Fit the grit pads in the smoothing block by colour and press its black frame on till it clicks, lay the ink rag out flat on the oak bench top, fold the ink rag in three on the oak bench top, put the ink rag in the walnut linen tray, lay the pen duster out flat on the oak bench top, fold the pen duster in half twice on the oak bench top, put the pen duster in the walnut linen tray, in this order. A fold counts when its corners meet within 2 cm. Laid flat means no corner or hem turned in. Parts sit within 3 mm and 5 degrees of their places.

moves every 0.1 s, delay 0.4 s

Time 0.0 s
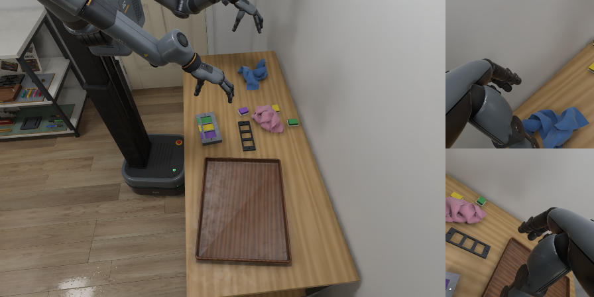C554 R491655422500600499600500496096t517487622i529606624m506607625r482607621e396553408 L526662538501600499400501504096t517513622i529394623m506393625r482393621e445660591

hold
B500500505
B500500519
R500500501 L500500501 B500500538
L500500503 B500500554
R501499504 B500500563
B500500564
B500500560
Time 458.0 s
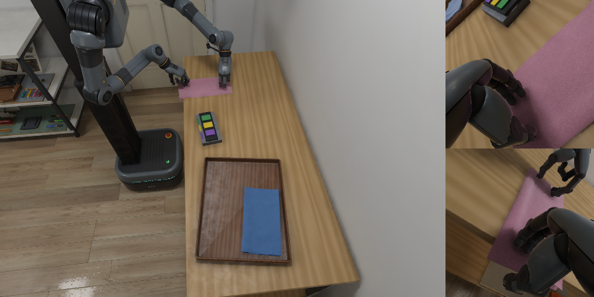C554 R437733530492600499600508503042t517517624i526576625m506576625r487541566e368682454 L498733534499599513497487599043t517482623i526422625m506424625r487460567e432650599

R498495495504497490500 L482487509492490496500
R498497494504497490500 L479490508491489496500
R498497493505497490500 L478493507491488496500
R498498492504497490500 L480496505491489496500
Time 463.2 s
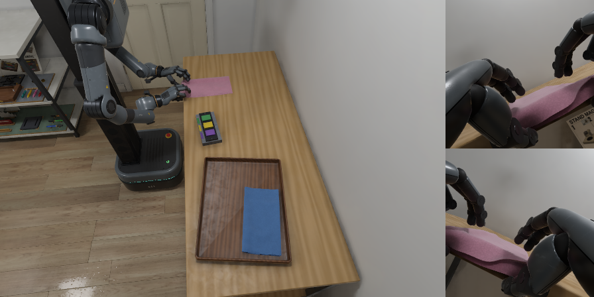C554 R446737511566561544563424512054t517512624i527582625m506582625r487541566e385670421 L444738536574560470437577499054t517488623i527418625m506418625r487460567e329671574

R499493500 L499493500
R501494501 L501494500
R502496501 L502496500
R502497500 L503497500
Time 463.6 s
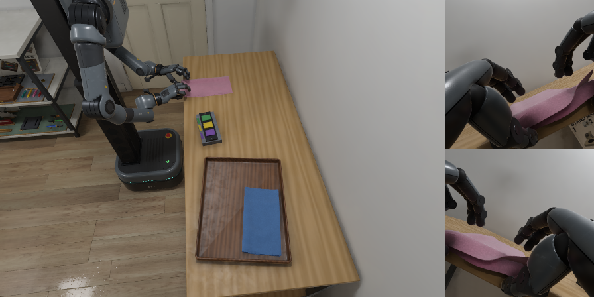C554 R446734511566561544563424512054t517512624i527582625m506582625r487541566e385668419 L444735536574560470437577498054t517488623i527418625m506418625r487460567e327670573

L502498501
hold
hold
hold
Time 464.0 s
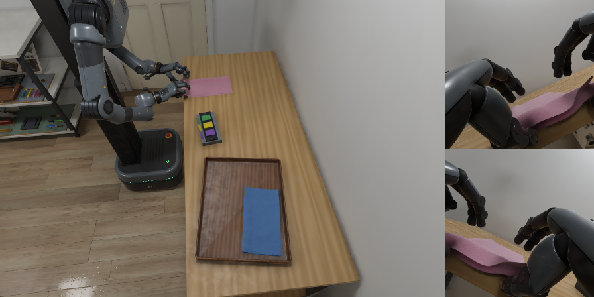C554 R446731511566561544563424512054t517512624i527582625m506582625r487541566e384667418 L444732535574560470437577499054t517488623i527418625m506418625r487460567e326669573

R499501501t500507500i500495500m500495500 L498500500
R499502500 L496500499
R498503500i500495500m500495500 L494500499
R497503500t500504500i500495500m500495500 L492500500
R497502500t500504500i500495500m500495500 L491501499
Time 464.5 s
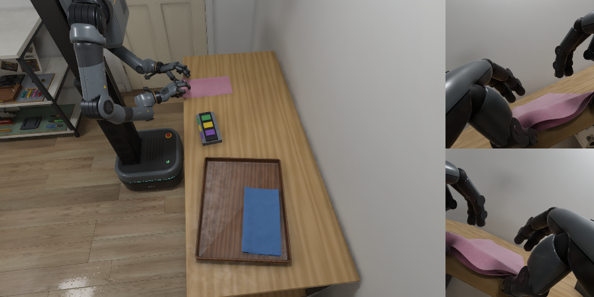C554 R447731511566561544563424512054t517512624i527582625m506582625r487541566e384667418 L444732536574560470437577498054t517488623i527418625m506418625r487460567e326669573

R498502500i499495500m500495500 L491501499
R498502500t500504500i499494500m500495500 L492503499
R498502500t500504500i499494500m500495500 L492504499
R499502500t500504500i499494500m500495500 L493506499
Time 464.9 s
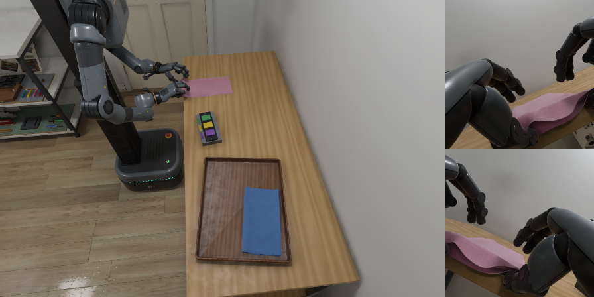C554 R446732511566561544563424512041t517518624i526576625m506576625r487541566e384668419 L442732535574560470437577499054t517488623i527418625m506418625r487460567e325668573

R499502500t500505500i499494500m500495500 L495507500
Rt500505500i499494500m500495500 L497507500
R499501500t500505500i499494500m500495500 L499507500
Rt500505500i499494500m500495500 L500505500
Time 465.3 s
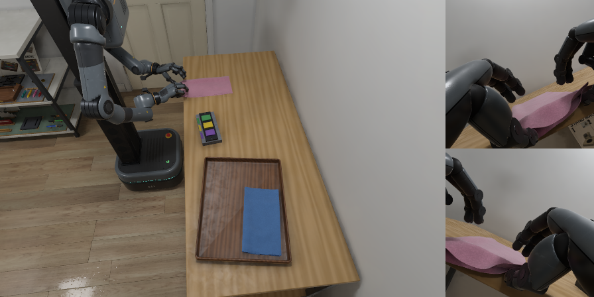C554 R445733511566561544563424512030t517523624i525569625m506569625r487541566e384668419 L438733535574560470437577499054t517488623i527418625m506418625r487460567e323667574

Rt500505500i499494500m500495500 L500504500
Rt500505500i499493500m500495500 L500502500
Rt500505500i499493500m500495500
Rt500500499i499493499m500495500
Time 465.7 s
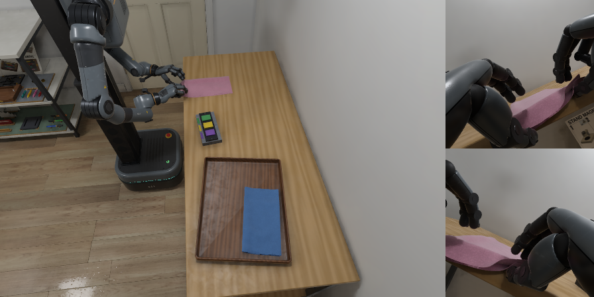C554 R445733511566561544563424512017t517528624i525561625m506563625r487541566e384668419 L437736535574560470437577499054t517488623i527418625m506418625r487460567e324667574

Ri499493498m500494499
Rm500494500
Rm500495500
Rm500495500
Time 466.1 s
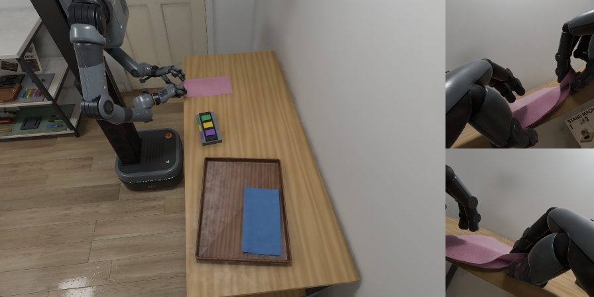C554 R444733511565561544563424512006t517533624i524554626m506557625r487541566e384668419 L437737535574560470437577499054t517488623i527418625m506418625r487460567e325668574

Rt501512497i500496498m500496497r500500499
Rt502523492i499490496m500492494r500500497
Rt503530488i499486494m500489492
Rt502522492i499489495m500492495r500500497
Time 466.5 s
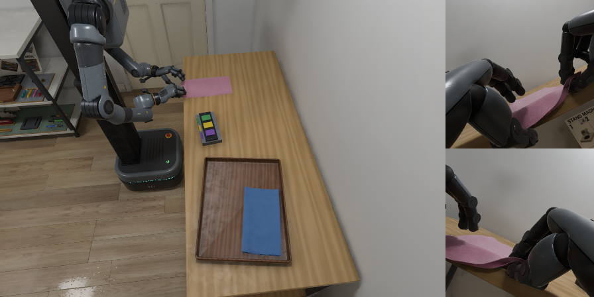C554 R444733511566561544563424512001t517532623i524548624m506550625r487541566e384668419 L437737535574560470437577499054t517488623i527418625m506418625r487460567e325668574

Rt502516496i499492497m500495498r500500497
Rt501511497i500495498m500497499
Rt501508499i500497499m500498500r500501497
Rt501508498r500501499
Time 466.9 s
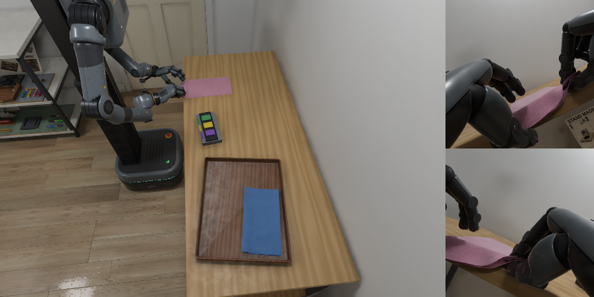C554 R444733511565561544563424512000t517534623i524548624m506548623r487541564e384668419 L437737535574560470437577499054t517488623i527418625m506418625r487460567e325668574

Rr500500501
hold
Rr500499502
hold
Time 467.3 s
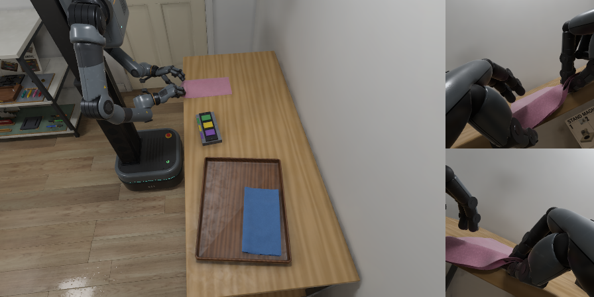C554 R444733511565561544563424512000t517533624i524548624m506548624r487541560e384668419 L437737535574560470437577499054t517488623i527418625m506418625r487460567e325668574

Rt501509498r500500501
Lt500501500m500499500
Rr500500501 L501501499t500507500i501494500m500494500
L502503499m500494500
L502505499
L502506500m500498500
L504506500
L506505501
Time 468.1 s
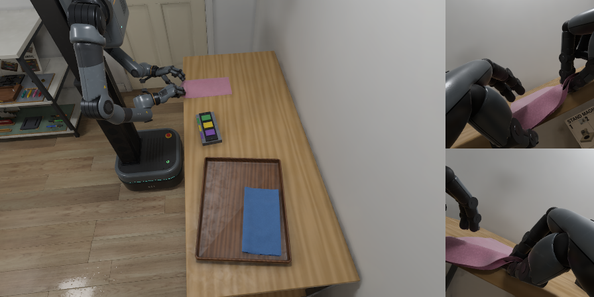C554 R444733511565561544563424512000t517533624i524548624m506548624r487541563e384668419 L437737535574560470437577499060t517492624i527415625m506415625r487460567e325668574

L508503501
L510502501
L512501501
L511501502
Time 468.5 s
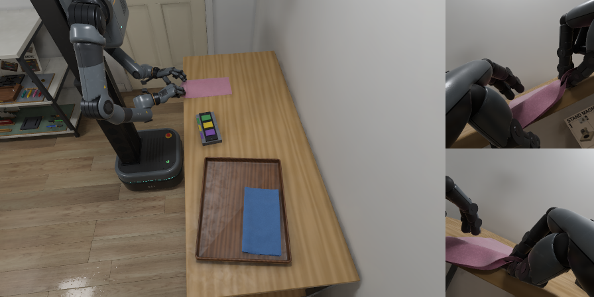C554 R444733511565561544563424512000t517533624i524548624m506548624r487541563e384668419 L438739534574560470437578498067t517495623i527412625m506412625r487460567e327669574

L510499502
L508498501
L505497500
L502496500
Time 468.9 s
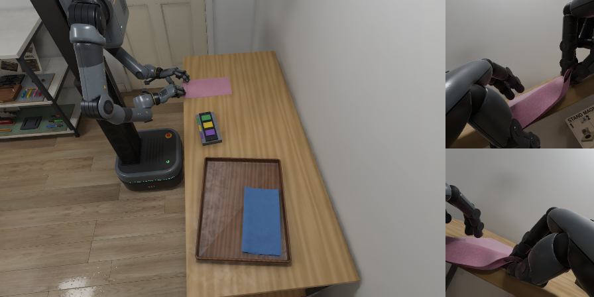C554 R444733511565561544563424512000t517533624i524548624m506548624r487541563e384668419 L443740535574560470437578498067t517495623i527412625m506412625r487460567e330671574

L498495500
L496494500
L495493499
L495492499
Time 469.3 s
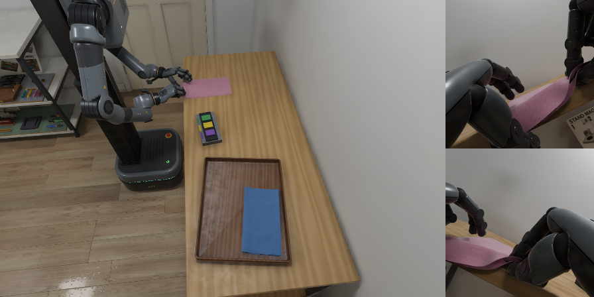C554 R444733511565561544563424512000t517533624i524548624m506548624r487541563e384668419 L445739535574560470437577498067t517495623i527412625m506412625r487460567e331672573

L496492499
L497491499
L498491500
L500492500
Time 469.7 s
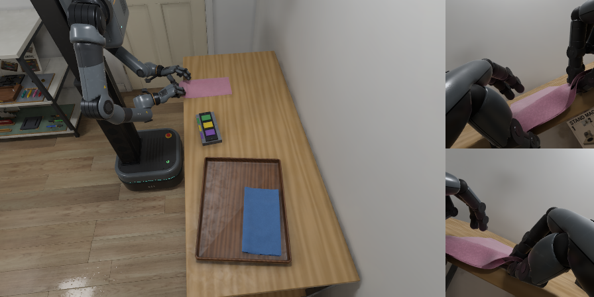C554 R444733511565561544563424512000t517533624i524548624m506548624r487541563e384668419 L444736535574560470437577499067t517495623i527412625m506412625r487460567e329671573

L502494500
L503496500
L503498501
L502498501
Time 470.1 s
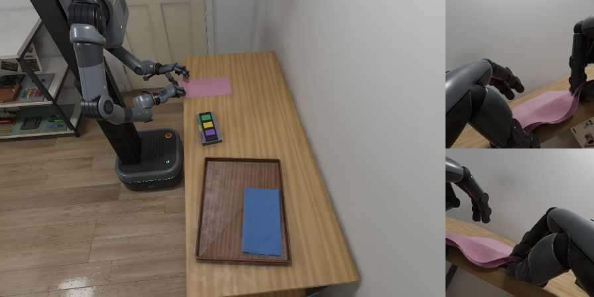C554 R444733511565561544563424512000t517533624i524548624m506548624r487541563e384668419 L442733535574560470437577499067t517495623i527412625m506412625r487460567e326669573

L501499500
hold
hold
L499502500t500497500i500502500m500502500
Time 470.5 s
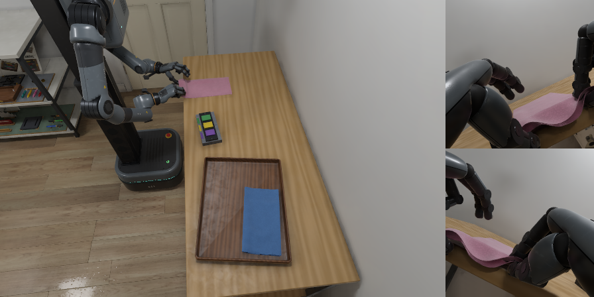C554 R444733511565561544563424512000t517533624i524548624m506548624r487541563e384668419 L443731535574560470437577499067t517495623i527412625m506412625r487460567e325668573

L497503501t500494500i500505500m500505500
L496504501
L496504500t500495500i500505500m500505500
L497504500t500496500i500505500m500505500
L497503500t500496500i500505500m500505500
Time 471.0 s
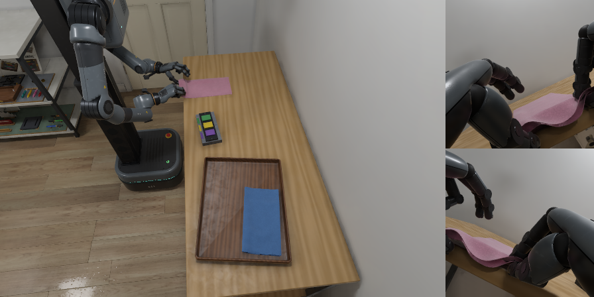C554 R444733511565561544563424512000t517533624i524548624m506548624r487541563e384668419 L443731535574560470437577499066t517495623i527412625m506412625r487460567e325668573

L498503500t500496500i500505500m500505500
L498502500t500496500i500505500m500505500
L499502500t500496500i500505500m500505500
L499502500t500496500i500505500m500505500
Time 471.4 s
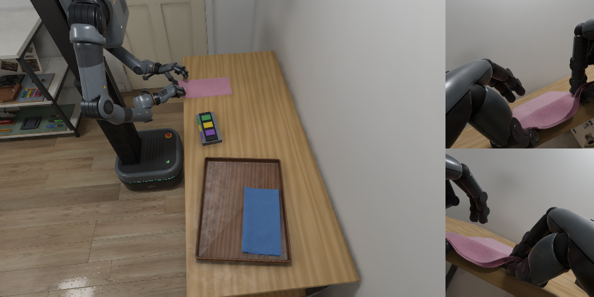C554 R444733511565561544563424512000t517533624i524548624m506548624r487541563e384668419 L442733535574560470437577498053t517488623i527419625m506418625r487460567e325668573

L499501500t500496500i500505500m500505500
L499501500t500496500i500505500m500505500
Lt500496500i500505500m500505500
L500501500t500496500i500505500m500505500
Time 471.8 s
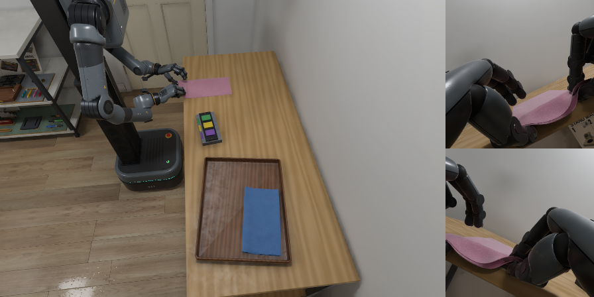C554 R444733511565561544563424512000t517533624i524548624m506548624r487541563e384668419 L441734535574560470437577499042t517483623i526425625m506425625r487460567e325668573

Lt500496500i500505500m500505500
L500500500t500496500i500505500m500505500
Lt500496500i500505500m500505500
Lt500495500i500505500m500505500
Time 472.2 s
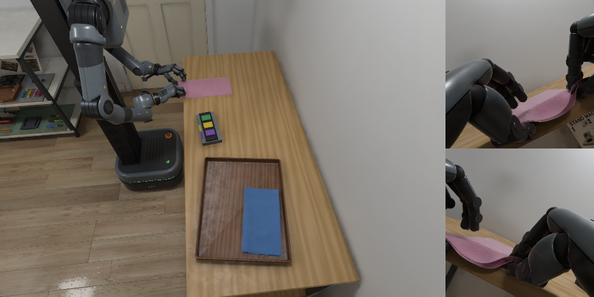C554 R444733511565561544563424512000t517533624i524548624m506548624r487541563e384668419 L440734535574560470437577498031t517479624i526431625m506431625r487460567e325668573

Lt500495500i500505500m500505500
Lt500495500i499505500m500505500
Lt500495500i499506500m500505500
Lt500495500i499506500m500506500
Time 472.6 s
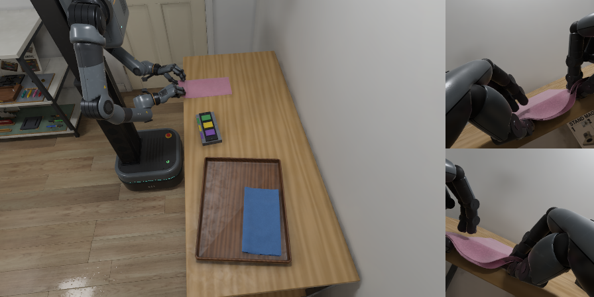C554 R444733511565561544563424512000t517533624i524548624m506548624r487541563e384668419 L440734535574560470437577498021t517474624i525437625m506437625r487460567e325668573

Lt500495500i499506500m500506500
Lt500495500i499506499m500506500
Lt499495500i500506499m500506500
Lt500495500
